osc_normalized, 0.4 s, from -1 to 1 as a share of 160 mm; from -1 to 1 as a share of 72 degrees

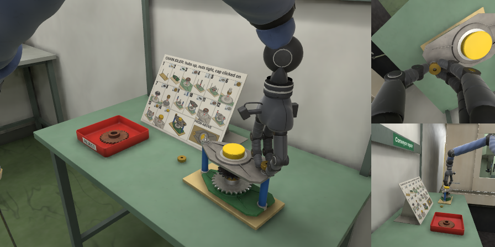R 153 -870 156, 0 0 -100, 97 23 0, 17, tips 0 -20 175, 15 20 177, -15 21 177. Base. Camera -477 -731 562, 90 8 -44, 9 -100 0

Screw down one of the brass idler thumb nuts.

[-0.002, 0.012, 0.000, -0.002, 0.001, -0.587, 0.97, 0.000, 0.000, 0.000, 0.000, 0.000, 0.000, 0.000, 0.000, 0.000, 0.000, 0.000, 0.000]
